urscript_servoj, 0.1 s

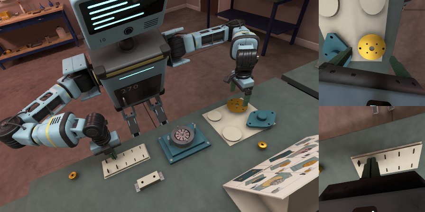R joints 113 59 -91 133 -96 88 -106, 377 -234 33, 0 0 -100, 0 100 0, 2. L joints 137 86 -107 123 92 -90 114, 384 421 78, 0 0 -100, -98 22 0, 110. Torso joints 384. Base. Camera 883 -104 676, -72 18 -67, 37 91 -16
servoj([1.9801, 1.0308, -1.5887, 2.3205, -1.6676, 1.5294, -1.8497]) # right
rq_move(251) # right
servoj([2.3902, 1.5013, -1.8633, 2.1497, 1.6035, -1.5780, 1.9974]) # left
rq_move(0) # left
set_torso([0.384])
set_base([0.000, 0.000, 0.0000])

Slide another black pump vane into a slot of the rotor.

servoj([1.9854, 1.0312, -1.5837, 2.3218, -1.6592, 1.5346, -1.8493]) # right
rq_move(255) # right
